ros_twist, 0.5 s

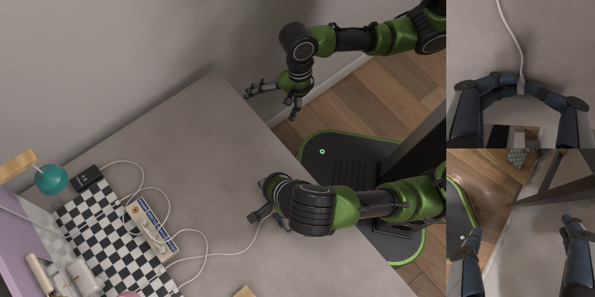R 374 -61 677, 43 18 -88, 90 -14 41, 126, tips 0 -75 146, 12 74 147, -12 74 147. L 318 260 780, -3 1 -100, 70 -71 -3, 9, tips 0 14 128, 12 -12 131, -12 -12 131. Camera 379 499 1684, 9 -37 -92, -98 -20 -2

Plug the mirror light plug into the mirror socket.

right_twist: {linear: {x: 0.000, y: 0.000, z: 0.000}, angular: {x: 0.00, y: 0.00, z: 0.00}}
right_gripper: {position: 0.126}
right_thumb: {thumb_x: 0.000, thumb_y: 0.000, thumb_z: 0.000}
right_index: {index_x: 0.000, index_y: 0.000, index_z: 0.000}
right_middle: {middle_x: 0.000, middle_y: 0.000, middle_z: 0.000}
left_twist: {linear: {x: 0.000, y: -0.001, z: 0.018}, angular: {x: 0.00, y: 0.00, z: 0.00}}
left_gripper: {position: 0.000}
left_thumb: {thumb_x: 0.000, thumb_y: 0.000, thumb_z: 0.000}
left_index: {index_x: 0.000, index_y: 0.000, index_z: 0.000}
left_middle: {middle_x: 0.000, middle_y: 0.000, middle_z: 0.000}
